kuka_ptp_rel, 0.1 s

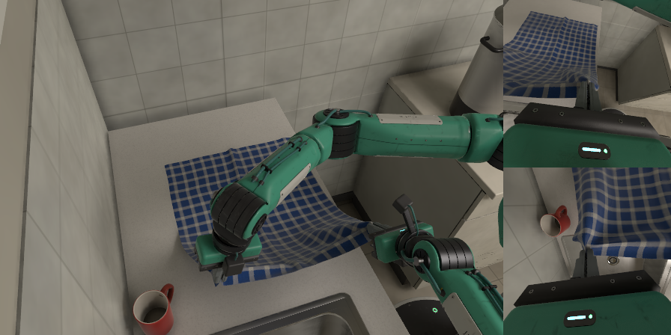R joints 88 24 -70 66 72 -98 127, 777 -190 235, 20 -1 -98, -98 -1 -20, 2. L joints 102 15 -96 113 89 -34 13, 432 -193 237, 0 -75 -66, -100 0 -1, 3. Torso joints 693. Camera 835 175 973, -21 -63 -75, -95 31 1

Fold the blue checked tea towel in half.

R: PTP_REL {A1 1.43, A2 -0.03, A3 0.65, A4 0.32, A5 -0.34, A6 -0.60, A7 0.11}
R: GRIP(0.9)
L: PTP_REL {A1 1.43, A2 0.19, A3 1.90, A4 -0.49, A5 2.92, A6 -1.63, A7 -1.00}
L: GRIP(5.6)
